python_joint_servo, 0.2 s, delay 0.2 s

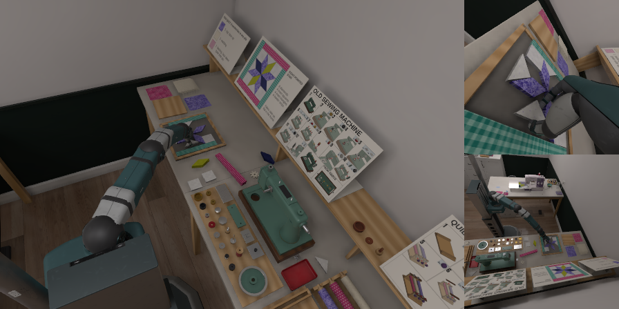R joints 39 85 41 15 -26, 663 -485 25, -9 -27 -96, 95 -31 0, 16, tips 15 25 124, 15 69 125, 7 44 68. Torso joints 687. Base. Camera -437 -117 1247, 57 -33 -75, -43 -90 7
arm.servo_j([0.675, 1.480, 0.709, 0.254, -0.455])
arm.gripper.move(0.016)
arm.move_thumb(0.015, 0.025, 0.124)
arm.move_index(0.015, 0.069, 0.125)
arm.move_middle(0.007, 0.044, 0.068)
torso.move(0.687)
base.move(0.000, 0.000, 0.000)

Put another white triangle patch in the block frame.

arm.servo_j([0.680, 1.447, 0.738, 0.258, -0.458])
arm.gripper.move(0.001)
arm.move_thumb(0.015, 0.028, 0.124)
arm.move_index(0.015, 0.066, 0.125)
arm.move_middle(0.007, 0.044, 0.069)
base.move(0.000, 0.000, -0.001)
